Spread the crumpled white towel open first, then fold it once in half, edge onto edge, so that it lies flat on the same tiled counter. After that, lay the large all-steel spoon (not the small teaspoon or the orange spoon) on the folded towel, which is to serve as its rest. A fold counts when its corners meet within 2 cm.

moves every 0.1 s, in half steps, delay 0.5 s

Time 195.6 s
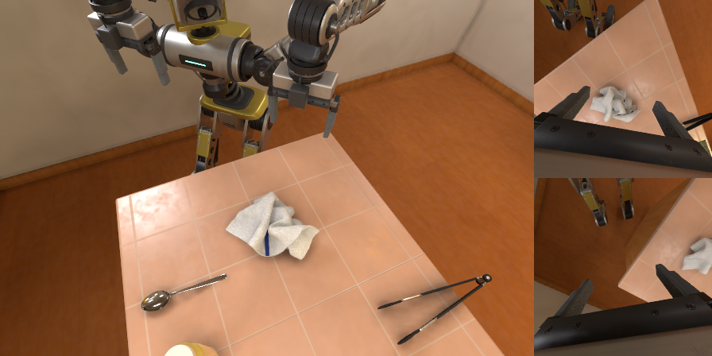C554 R429591391500600500592500461110e386552447 L517605362500600500592500461110e553565422

hold
R506506493501506497500 L502504495498502501500
R515518484500518491489 L504510489495504504488
R531534466503536483500 L510522478492508506500
R545550449504552474491 L516532467489512509490
R555562438503564468500e508520465 L519540459485516511500
R560566433504570465492e509522467 L520544456483518512490
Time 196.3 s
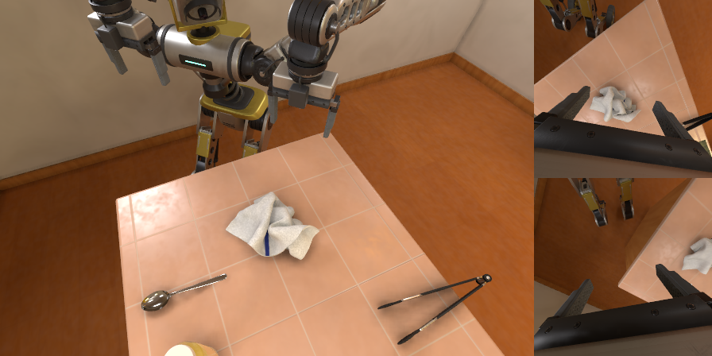C554 R429592391501600500591499459110e386552447 L517605361500600499592500460110e554565422

R561568431506572464500e508524465 L520542456483518512500
R561568426506572464491e511524466 L521542455484516514490
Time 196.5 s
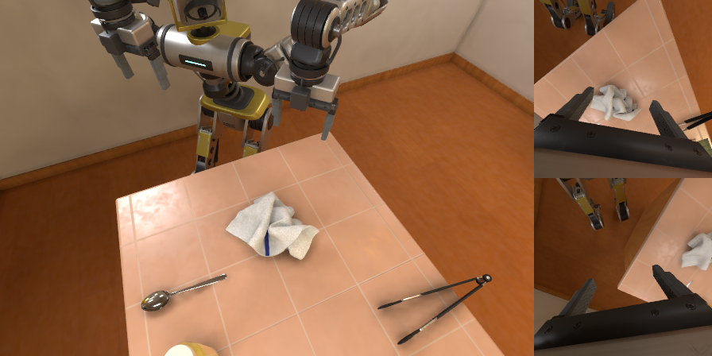C554 R432595387507600501585494447099e386553444 L518607359497600496591501458098e556568421

R558568425503574463500e515524469 L520542456482516515500
R558566425503574463491e521524473 L520542456482518513490
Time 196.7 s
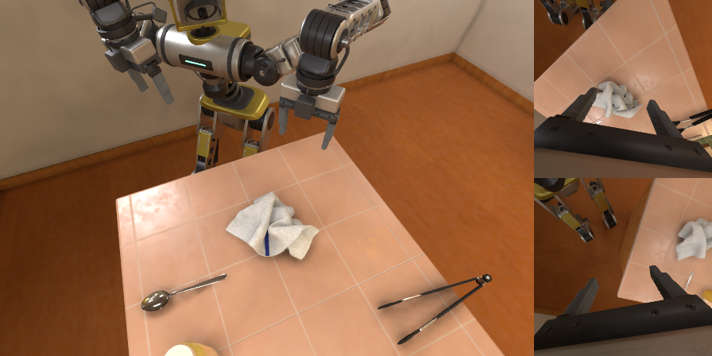C554 R438602380519598499568486428090e387556440 L520612354492599491588503452088e560573420

R556566424503574463500 L520542456483518512500
R555566422503574463492e528532465 L520542456483516512490
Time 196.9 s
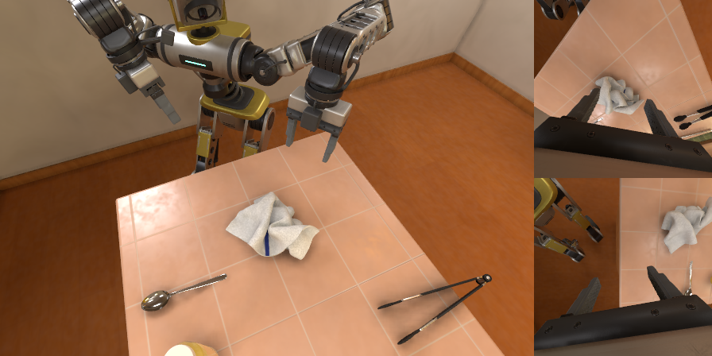C554 R445610373531595494544480412082e389559436 L522616350487598486584504446078e563579419

R553566423504574465500e530542460 L520542456483516512500
R550564422504572465500e542546461 L520542458483518512500
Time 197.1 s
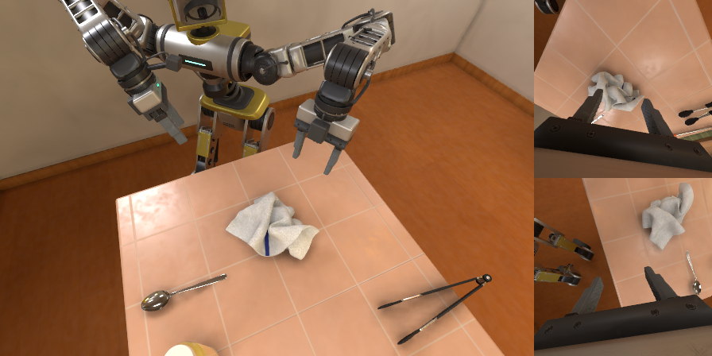C554 R452617364541590486515478404073e390561432 L524621345480596481580505440068e567587418

R540548442501554473500e533538472 L515530469486512508500
R518520477499524487500e503526483 L507512486
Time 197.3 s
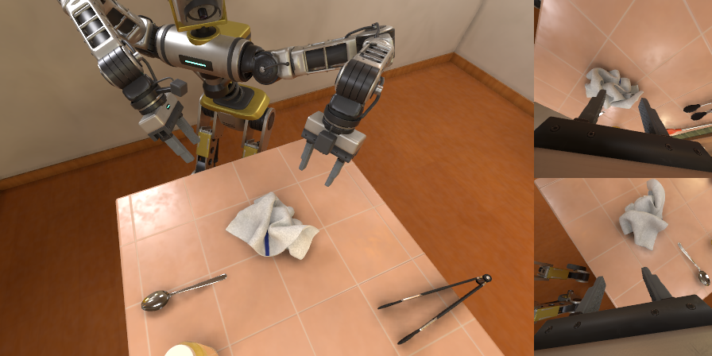C554 R458625356547584475484480403064e394564429 L527626340474594476575504434058e569593416

R503500497e479518488 L502500499498500501500
R498498501e472520486
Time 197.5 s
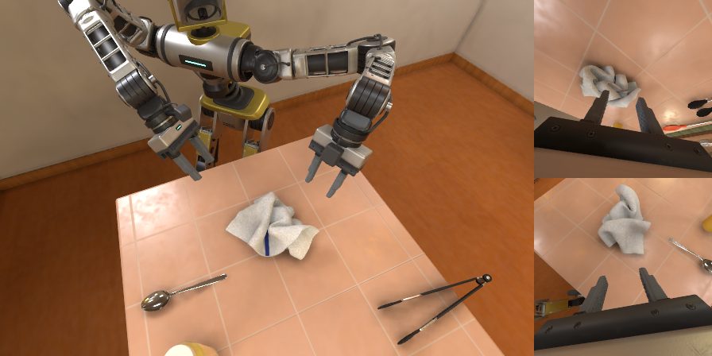C554 R464632348549579463456486411056e397569425 L529631335468590472571504430048e570598416

Re474524486
Re474528486
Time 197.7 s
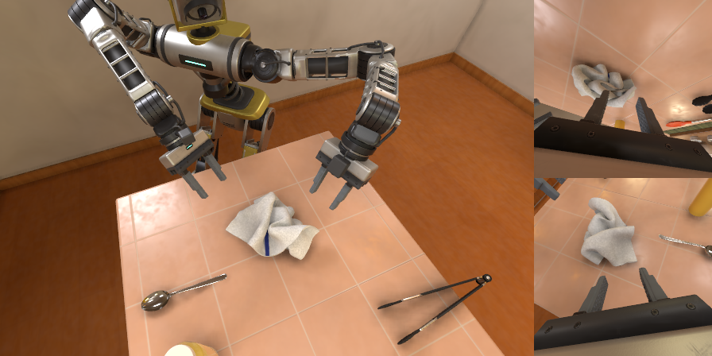C554 R469638341548574453436493423056e401574421 L531635331463588469567502426048e571600416

R500500500e474532486
Re473536484
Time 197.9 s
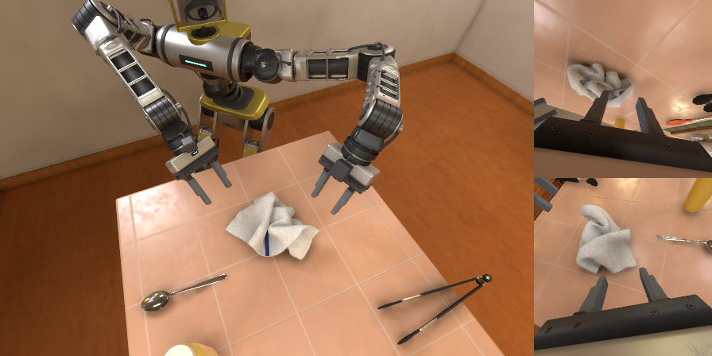C554 R469638340548573452434494425056e399576420 L531635331462587469567502425048e571600416

Re475540483
Re477544484
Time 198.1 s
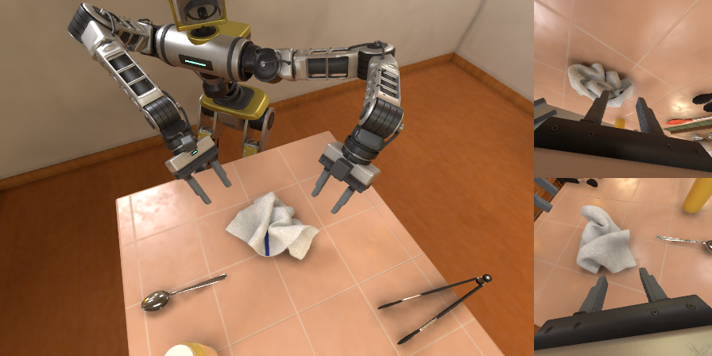C554 R469638340548573452435494425056e396579418 L531635331462587469567502425048e571600416

Re480548485
Re483550486
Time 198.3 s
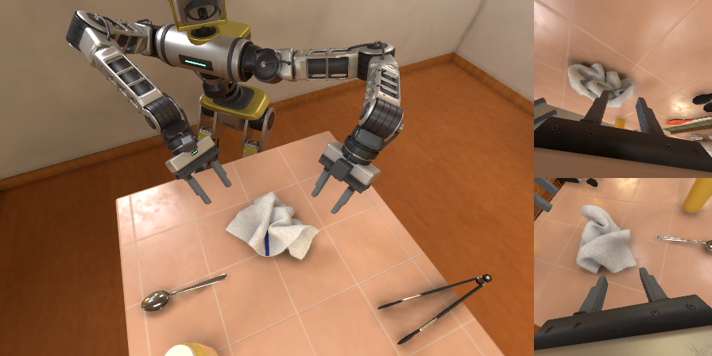C554 R469638340548573452435494425056e393582417 L531635331462587469567502425048e571600416

Re485554487
Re490560487
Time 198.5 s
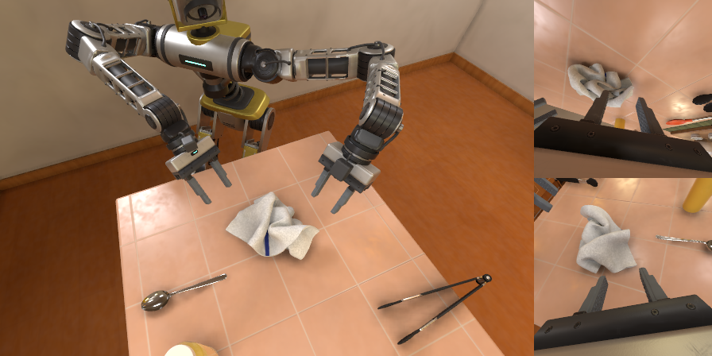C554 R469638340548573452435494425056e390586415 L531635331462587469567502426048e571600416

R506506493501506497491e500560489 L500504496498502501491
R520528467502530486500e527546488 L507518481494508505500
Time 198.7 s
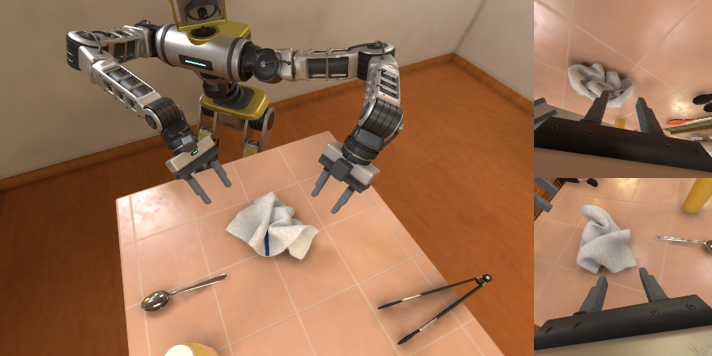C554 R469638340548573452435494425056e388592413 L531635331462587469567502425048e571600416

R535546447504550474500 L515530469489512509500
R534542454503546477500 L514528472489510509500
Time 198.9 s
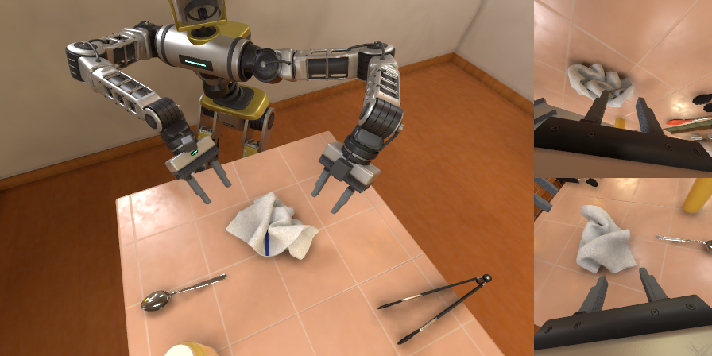C554 R469638340548573452435494425056e386598412 L531635331462587469567502426048e571600416

R522528470502530484500 L508516483494508505500
R509512487500514491500 L504504494496504502500
